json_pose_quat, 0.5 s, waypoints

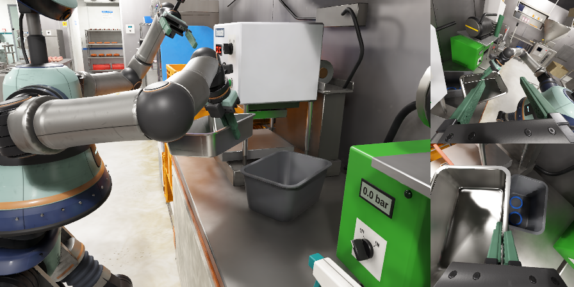R 501 -60 1053, 42 35 -84, 70 -71 5, 3. L 400 164 1295, 7 -93 -35, -87 -23 43, 80. Camera 246 -894 1308, 22 92 -31, 97 -24 0
{"right": {"position": [0.501, -0.060, 1.053], "rotation": [0.084, -0.886, -0.368, -0.270], "gripper": 0.003}, "left": {"position": [0.400, 0.164, 1.295], "rotation": [0.475, 0.718, -0.400, 0.314], "gripper": 0.080}}

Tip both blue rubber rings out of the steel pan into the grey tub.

{"done": true}
